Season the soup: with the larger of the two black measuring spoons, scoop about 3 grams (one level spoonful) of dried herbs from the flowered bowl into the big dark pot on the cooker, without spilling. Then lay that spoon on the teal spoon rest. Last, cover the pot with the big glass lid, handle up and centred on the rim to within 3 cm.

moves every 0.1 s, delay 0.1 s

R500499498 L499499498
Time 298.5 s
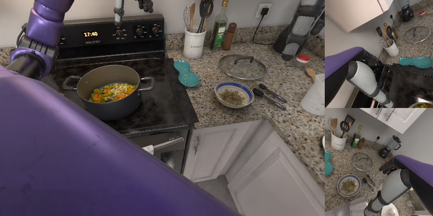C547 R595552366500600500557500582168t526482716i537682718m507683719r478684713l451681680e657500249 L469559446500600500443500418168t526518716i537318718m507317719r478316713l451319680e378577388

Ri499500500m500497500
R499499499i496500500m500466497r500482502l500496502
Ri493500499m501423474r501428488l503461511
Ri492500499m503407433r503398448l510407492
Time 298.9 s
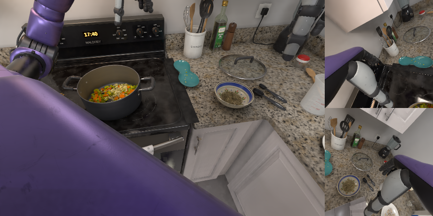C547 R595552366500600500557500582154t526482716i533682718m507641713r478653714l452668686e657500249 L469559446500600500443500418168t526518716i537318718m507317719r478316713l451319680e378577388

Ri494501499m503435426r504416408l513396443
Rm503475449r503464422l509436421
Ri499500500m501494481r501494460l502484440
Rm501499490l500501478
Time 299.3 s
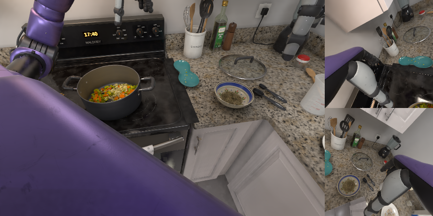C547 R595552366500600500557500582122t526481716i527683717m511576637r482570619l463566614e657500249 L469559446500600500443500418168t526518716i537318718m507317719r478316713l451319680e378577388

Rm500500493r501500497l501500496
Rt500502501i500493502l501502495
R504504501500501500500t500510501i500483502m500500498 L492499496e496498499
R512512504500504500500t500513502i500482502 L482499492e477492492
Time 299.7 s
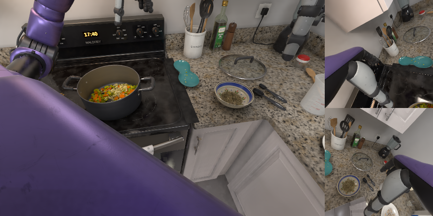C547 R596553367501600500558500582115t526483716i527673719m511576630r483570616l463568605e657500249 L468559446499600500443499418168t526518716i537318718m507317719r478316713l451319680e376576387

R517518506500505500500t500513501i500488500 L475498489e469488488
R518518506501505500500i500489500 L473498488e471492487
R518517505501505500500i500489500 L474499489e477497488
R517517506500505500500i500488500 L474499489e483499490
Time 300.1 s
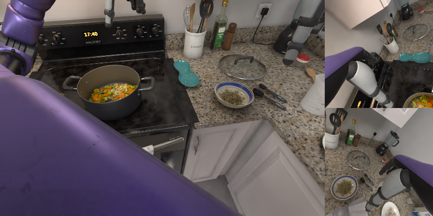C547 R604561370500600500564500577091t527499720i527655720m511576630r483570616l463569605e659505249 L457559441499600501443500418168t526518716i537318718m507317719r478316713l451319680e360571380

R517517507500505500500t499503498i499489500 L474499489e488501492
R517518506501506499500t500510500i500489500 L473500489
R518517506501506499500t500512500i500488500 L473500490
R518517506501505499500t500512500i500488500 L472500489
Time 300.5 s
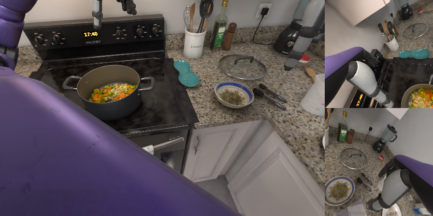C547 R612569373500600500570501571076t526506718i527640720m511576630r483570616l463569604e661509250 L447559437500600501443501418168t526518716i537318718m507317719r478316713l451319680e348570372

R518517506501505500500t500511500i500488495 L473500489
R517518506501505500500t500511500i500488487 L473501489
R518518506501505499500t500511500i502488481 L472501488e497506496
R517519506501505499500t500511500i502489485 L473502488e500509498
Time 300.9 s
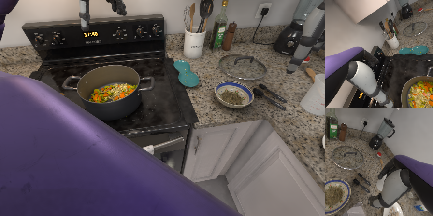C547 R620577377499600499575501566053t526520718i527622706m511576630r483570616l463569604e662514251 L436558433501600502443502418168t526518716i537318718m507317719r478316713l451319680e340572364

R516521506501504499500t500511500i502490492 L475503488e496502496
R515525506501504499500t500511496i501491498 L476496489e490490493
R513532503t501512489i501494499 L476488488e486481492
R511535502t501512486 L479494486e483479490
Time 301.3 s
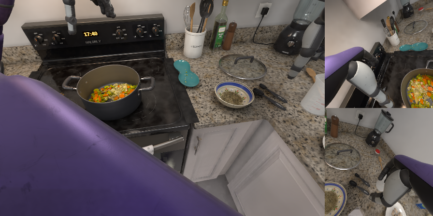C547 R627589380500600499579501562032t527536713i530611698m511576630r483570616l463569604e663519252 L425559428503600502444503417168t526519716i537318718m507317719r478316713l451319680e339581361

R510540502501501500500t502512482 L479498488e484481490
R508543502t502510488 L478498489e485483490
R504541501t502507493 L477498489e485484490
R501539498t501506499 L476498488e485486489
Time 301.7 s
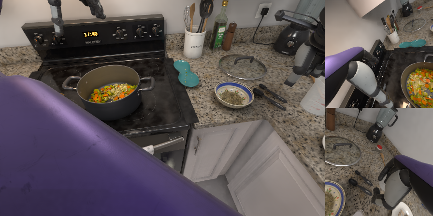C547 R631607381499600499579502561018t529549696i530611698m511576630r483570616l463569604e665529252 L415559424502600501443502418168t526519716i537318718m507317719r478316713l451319680e336584356

R500539498t498496504i500496499m500500499r500500499l500500499 L476497488e485486489
R499538499t499492504i500499500m500501500l501500500 L476498489e487487490
R498527499t500502499 L483498492e489486493
R498509499t501507496m500500501
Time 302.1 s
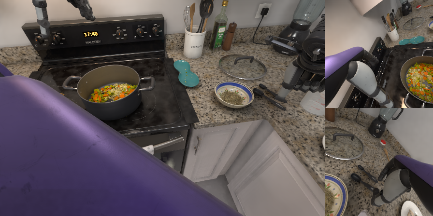C547 R631623381499600499579501561021t529546699i530610698m511576629r483570615l463569604e666537253 L405559420502600501443502418168t526519716i537318718m507317719r478316713l451319680e333587351

Rt501508497
hold
R500499499t500501500
hold
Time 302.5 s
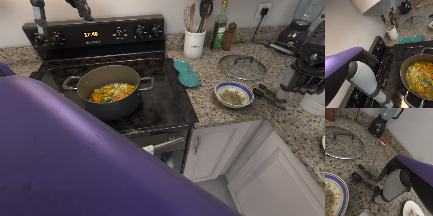C547 R631623381500600500579500561013t530554696i530610698m511576630r483570615l463569604e667537253 L405559420500600500443500418168t526519716i537318718m507317719r478316713l451319680e332584352

L499499498
R499498498 L499498497
hold
hold
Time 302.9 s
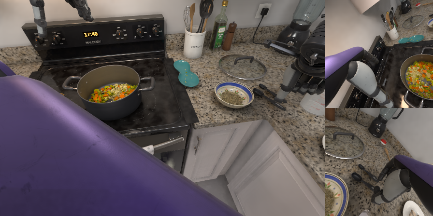C547 R631623381500600500579500561013t529554696i530610698m511576630r483570615l463569604e667537253 L405559419500600500443500418168t526519716i537318718m507317719r478316713l451319680e332584352

L499499499
hold
R499501499
R498510498
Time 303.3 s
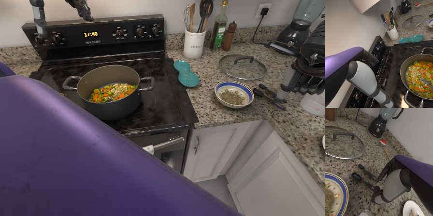C547 R631623381500600500579500561013t529554696i530610698m511576630r483570615l463569604e667537253 L405559419500600500443500418168t526519716i537318718m507317719r478316713l451319680e332584352

R498518497
R499521497
R499518497
R498514497
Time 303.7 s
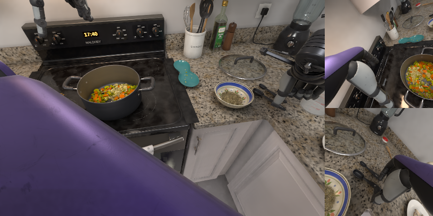C547 R631632380500600499579501561013t529554696i530610698m511576630r483570615l463569604e667541253 L405559419500600500443500418168t526519716i537318718m507317719r478316713l451319680e332584352

R498510498
R499509499
R499508499
hold
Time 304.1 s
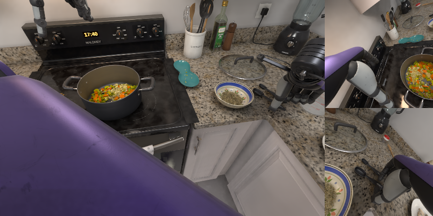C547 R631636380500600500579500561013t529554696i530610697m511576630r483570615l463569604e667543253 L405559419500600500443500418168t526519716i537318718m507317719r478316713l451319680e332584352

R499501498
hold
hold
Rt500504500i500496501
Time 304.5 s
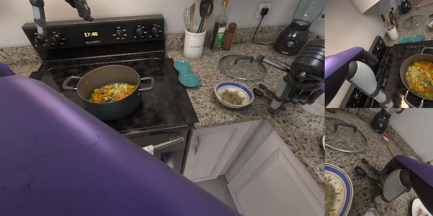C547 R631636380500600500579500561013t529554696i530610697m511576630r483570615l463569604e667544253 L405559419500600500443500418168t526519716i537318718m507317719r478316713l451319680e332584352

hold
Rt500504500i500495500
Rt500503500i501495500
Ri501495500
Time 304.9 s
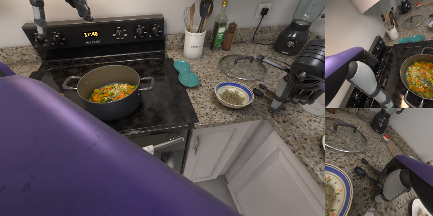C547 R631636380500600500579500561006t529558696i530605698m511576630r483570615l463569604e667543253 L405559419500600500443500418168t526519716i537318718m507317719r478316713l451319680e332584352

Rt500502500i500495500
Rt500503500i500495500
Rt500503500i500496500
Rt500499500i499500500
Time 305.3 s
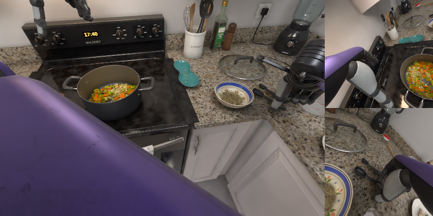C547 R631636380500600500579500561002t529561696i531601698m511576630r483570615l463569604e667543253 L405559419500600500443500418168t526519716i537318718m507317719r478316713l451319680e332584352

Rt500501499i500498499m500501499r500500499l500500499
Rt500502498m500500495r500501495l500500496
Rt500503499i500496499m500499494r500500495
Rm500500494r500500495l501501496
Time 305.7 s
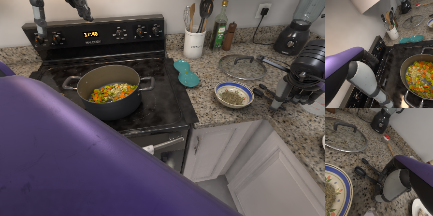C547 R631636380500600500579500561001t529561695i531601697m512576625r483571611l463569601e667544253 L405559419500600500443500418168t526519716i537318718m507317719r478316713l451319680e332584352

Rm500500495r499501495l501501496
Rt500503499m500501496l501501496
R498500498m500501496r499502497l500501497
R498496498r500502498l500501498
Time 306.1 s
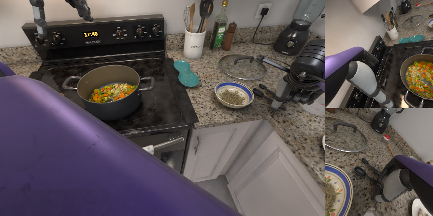C547 R631636380500600500579500561001t529561695i531600698m512577619r483571606l463570596e667543253 L405559419500600500443500418168t526519716i537318718m507317719r478316713l451319680e332584352

R499492499
R500486499t501504499i501497499r500501498l501500499
R499481499i501496499m500500498r500501498l501500498
R499473499i501497499l501500499
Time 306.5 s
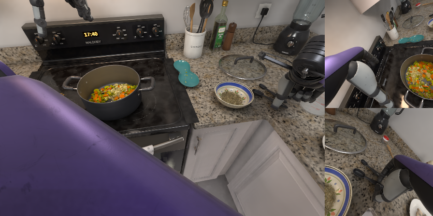C547 R631631380499600500579500561000t530562695i531599698m512577617r483573604l462571595e667541253 L405559419500600500443500418168t526519716i537318718m507317719r478316713l451319680e332584352

R498466499499499499500i500497499m499500499
R496462499499496498500t500504499i500497499r499500500
R493463499498492496500
R490466500496489494500t501505499i501495498m500501498r499501498l500501498
